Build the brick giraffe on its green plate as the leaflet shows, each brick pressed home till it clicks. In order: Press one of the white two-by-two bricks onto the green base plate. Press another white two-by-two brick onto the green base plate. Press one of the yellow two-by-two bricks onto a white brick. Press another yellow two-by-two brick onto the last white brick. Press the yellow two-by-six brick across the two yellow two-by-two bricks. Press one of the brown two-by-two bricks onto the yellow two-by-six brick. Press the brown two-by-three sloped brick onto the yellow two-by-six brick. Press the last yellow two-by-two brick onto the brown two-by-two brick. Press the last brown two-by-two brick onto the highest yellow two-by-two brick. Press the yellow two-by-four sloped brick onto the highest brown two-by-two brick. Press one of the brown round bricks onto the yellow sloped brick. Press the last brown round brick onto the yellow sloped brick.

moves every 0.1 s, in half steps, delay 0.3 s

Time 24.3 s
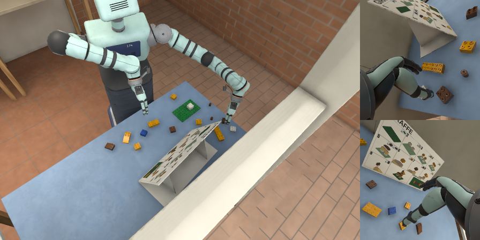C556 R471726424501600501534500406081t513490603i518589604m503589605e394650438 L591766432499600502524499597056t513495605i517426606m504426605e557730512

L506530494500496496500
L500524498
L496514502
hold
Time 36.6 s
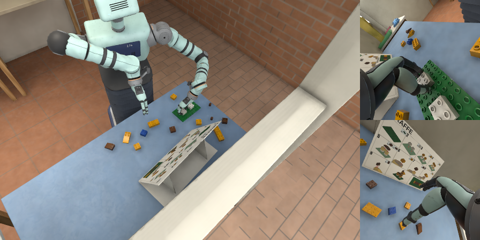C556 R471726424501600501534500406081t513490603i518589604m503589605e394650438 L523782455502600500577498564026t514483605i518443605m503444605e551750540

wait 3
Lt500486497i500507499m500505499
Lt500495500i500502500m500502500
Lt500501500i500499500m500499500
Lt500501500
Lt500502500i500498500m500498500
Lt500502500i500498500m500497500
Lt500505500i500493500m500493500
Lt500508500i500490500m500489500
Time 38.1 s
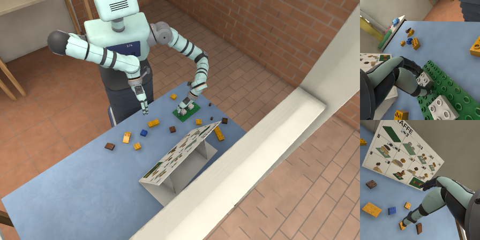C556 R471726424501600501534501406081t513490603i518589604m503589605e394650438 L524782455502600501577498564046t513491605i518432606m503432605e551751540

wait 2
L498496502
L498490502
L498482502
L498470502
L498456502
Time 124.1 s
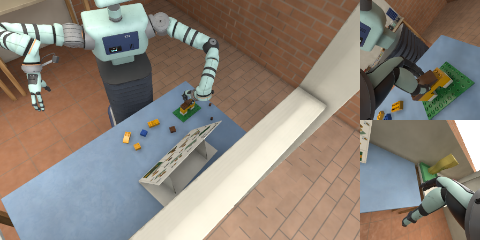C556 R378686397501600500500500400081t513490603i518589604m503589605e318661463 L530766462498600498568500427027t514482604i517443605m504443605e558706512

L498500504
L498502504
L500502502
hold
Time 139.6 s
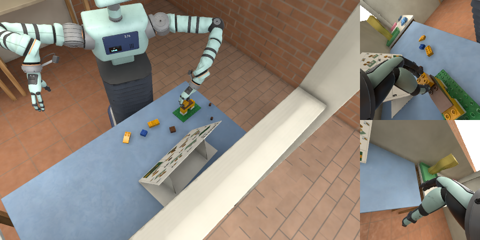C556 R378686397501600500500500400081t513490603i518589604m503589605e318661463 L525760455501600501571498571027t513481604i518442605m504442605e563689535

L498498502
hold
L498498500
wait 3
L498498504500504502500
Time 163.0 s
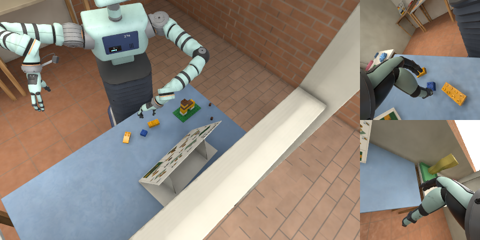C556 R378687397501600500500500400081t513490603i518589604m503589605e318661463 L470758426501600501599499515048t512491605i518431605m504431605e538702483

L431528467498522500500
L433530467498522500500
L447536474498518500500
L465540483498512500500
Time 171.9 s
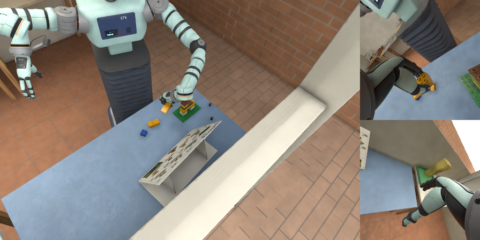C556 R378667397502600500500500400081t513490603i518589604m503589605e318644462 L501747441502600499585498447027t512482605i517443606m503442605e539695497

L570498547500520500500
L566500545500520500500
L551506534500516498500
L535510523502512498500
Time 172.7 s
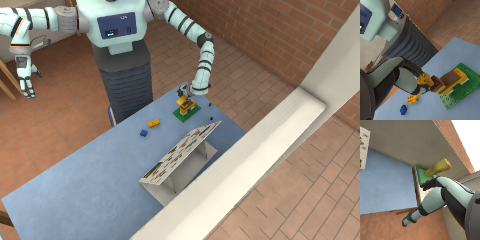C556 R379666397501600500500500400081t513490603i518589604m503589605e318644462 L524749456501600499570498429027t512482605i517443606m503442605e548694508

hold
L500498502
L500500500502498500500
L498500500
L498500500500498500500
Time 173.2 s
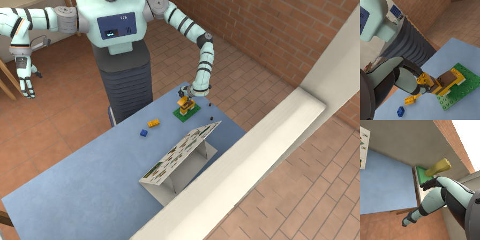C556 R378667397501600500500500400081t513490603i518589604m503589605e318644462 L524751456502600499570498429027t512482605i517443606m503442605e547694507

L500500502500498500500
Lm500505498
hold
hold
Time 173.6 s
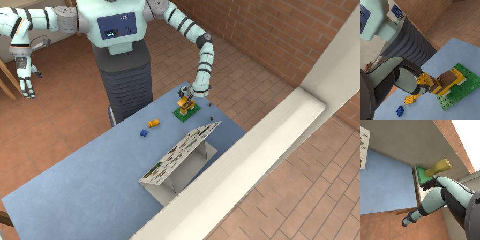C556 R378667397501600500500500400081t513490603i518589604m503589605e318644462 L524752455502600500571499430027t512482605i517443606m503442605e547695507

L500498502
hold
hold
L498498504
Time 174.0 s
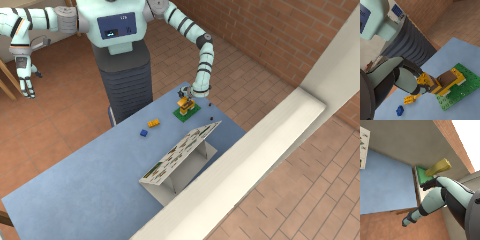C556 R378667397501600500500500400081t513490603i518589604m503589605e318644462 L524752455502600500572499430027t512482605i517443606m503442605e547695507

L498498504502500500500
hold
L500500502
hold
L500500504
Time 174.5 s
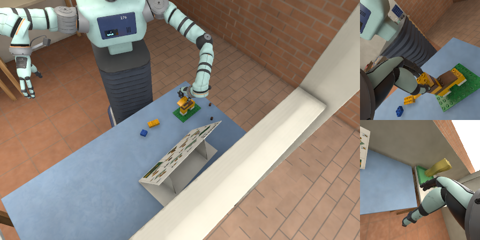C556 R378666397501600500500500400081t513490603i518589604m503589605e318644462 L524752456502600501572500430027t512482605i517443606m503442605e547695507

L500502504
hold
L500502502
hold
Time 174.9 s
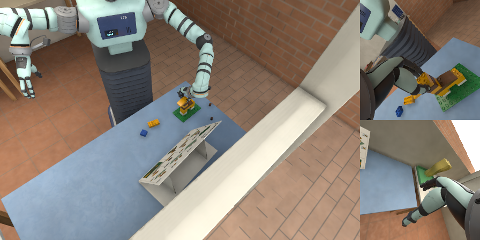C556 R378666397501600500500500400081t513490603i518589604m503589605e318644462 L523752456502600501572500430027t512482605i517443606m503442605e546695507

hold
L500504502
hold
L500506504i500512496m501504499
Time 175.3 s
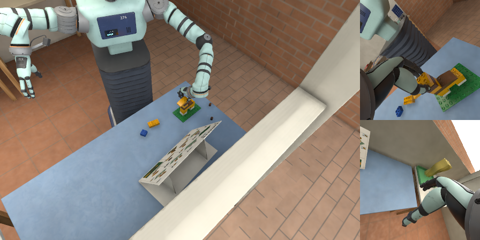C556 R378666397501600500500500400081t513490603i518589604m503589605e318644462 L523753456502600501572500430027t512482605i517443606m503442605e546695506

L500508504
L500510502
L500508502
L500508504
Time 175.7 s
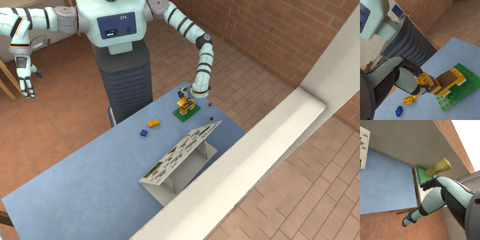C556 R378666397502600500500500400081t513490603i518589604m503589605e318644462 L523753456502600501572500430026t512482605i518444605m504442604e546695507

L500510504
L500512502
L502514502
hold
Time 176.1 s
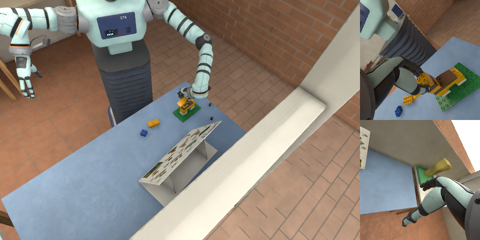C556 R378666397502600500500500400081t513490603i518589604m503589605e318644462 L523754456502600501572499430026t513482605i518444605m504442604e546696506

hold
hold
L500512504
L500514504
hold
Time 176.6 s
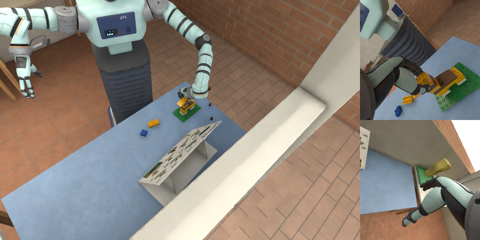C556 R378667397502600500500500400081t513490603i518589604m503589605e318644462 L523754455502600501572500430026t513482605i518444605m504442604e546696506

L500514504
hold
hold
hold
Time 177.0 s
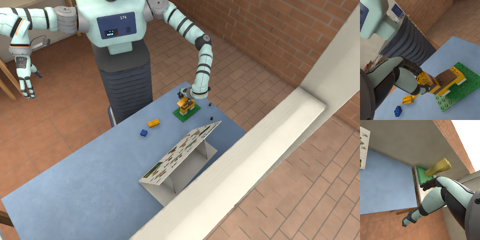C556 R378667397502600500500500400081t513490603i518589604m503589605e318644462 L523755456502600501572499430026t512482605i518444605m504442604e546697506

L502506504
L502502504
L500498502
L500496502
L500494504
L500492504
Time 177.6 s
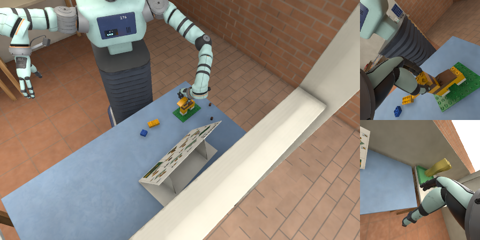C556 R378667397502600500500500400081t513490603i518589604m503589605e318644462 L523755456502600501572500430027t512482605i518444605m504442605e546696506

Lt503481495i499511497
L500494502
hold
hold
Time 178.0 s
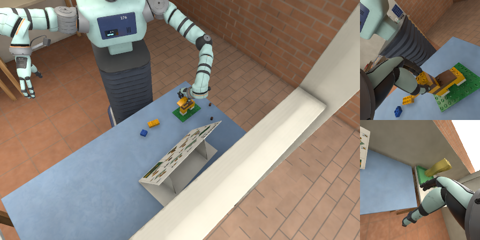C556 R379666397501600500500500400081t513490603i518589604m503589605e318644462 L523754456502600501572500430027t512482605i518443605m504442605e546696507

hold
L500502502
L500504502
hold
hold
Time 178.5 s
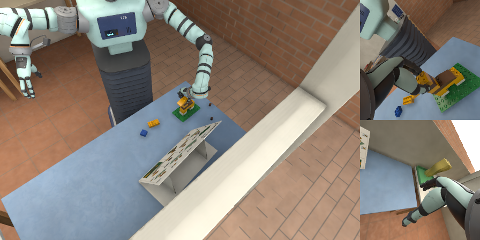C556 R378666397501600500500500400081t513490603i518589604m503589605e318644462 L523754456502600501572500430027t513482605i517443605m504442605e546696506

Lt501486497i500509498m500503500
Lt500495499i500503499m500501500
Lt500501500i500499500m500499500
Lt500501500i500499500
Lt500502500i500498500m500498500
Lt500502500i500498500m500497500
Lt500505500i500493500m500494500
Lt500508500i500490500m500491500
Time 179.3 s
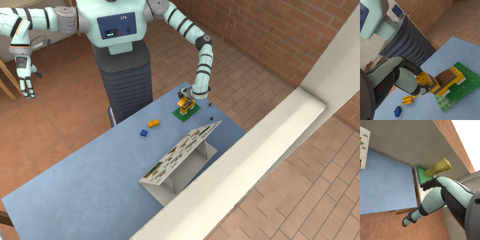C556 R378666397501600500500500400081t513490603i518589604m503589605e318644462 L523755456502600501572500430031t513484605i517441605m504440605e546696506

Lt500506500i500492500
Lm499496500
hold
hold
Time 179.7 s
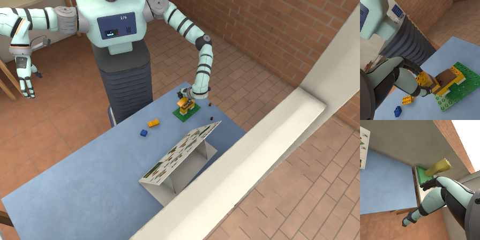C556 R378666397501600500500500400081t513490603i518589604m503589605e318644462 L523755456502600501572500430046t513490605i518432605m504432605e546696506

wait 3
L500492504
L500484504
L500470502
L500458502
L504452504500496500500
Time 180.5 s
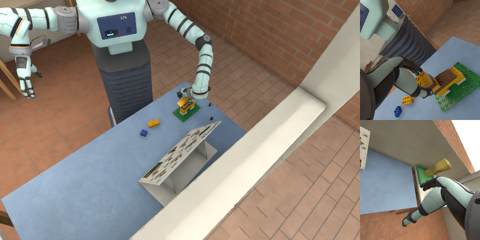C556 R378666397501600500500500400081t513490603i518589604m503589605e318644462 L523754456502600501572500430048t513491605i518431605m503431605e546696507

L508452506500492500500
L518470509500482500500
L525490513500474502500
L529500515500470502500
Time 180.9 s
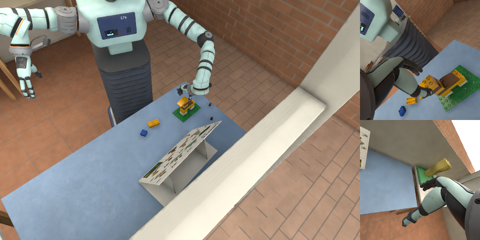C556 R378666397501600500500500400081t513490603i518589604m503589605e318644462 L524745456502600501573499432048t513491605i518431605m503431605e549690508

L531504515500468500500
L531504515500466498500
L531504515500466500500
L531506515498468500500
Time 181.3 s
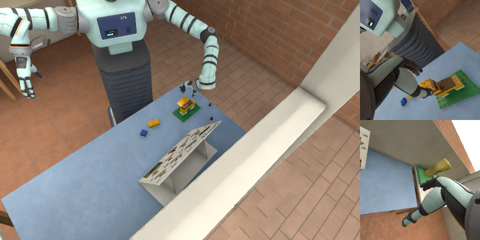C556 R378666397501600500500500400081t513490603i518589604m503589605e318644462 L530743458501600501585500448048t513491605i518431605m503431605e553689515

L529506515498468500500
L529506515500466500500
L531506515500466498500
L531506515498468498500
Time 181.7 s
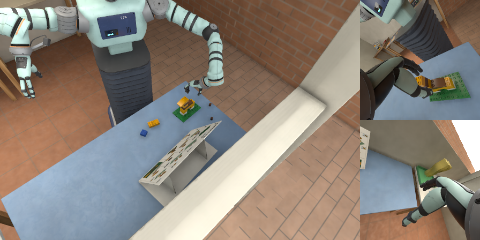C556 R379666397502600500500500400081t513490603i518589604m503589605e318644462 L537745461501600501596499471048t513491605i518431605m503431605e556689523

L531504515498468500500
L529504515500468500500
L529504515500468500500
L531506515498466500500
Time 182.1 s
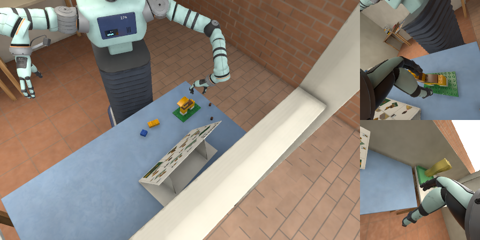C556 R379666397501600500500500400081t513490603i518589604m503589605e318644462 L544747464502600501600498496048t513491605i518431605m503431605e558689531

L531512515498466500500
L533524517500468500500
L533536515500468498500
L535542515498468498500
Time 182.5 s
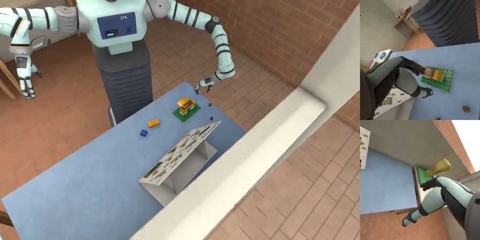C556 R379666397501600500500500400081t513490603i518589604m503589605e318644462 L551749466501600501597499522048t513491605i518431605m503431605e559689539

L535544515498468498500
L535546515500466500500
L533548517500468500500
L525548513498474498500
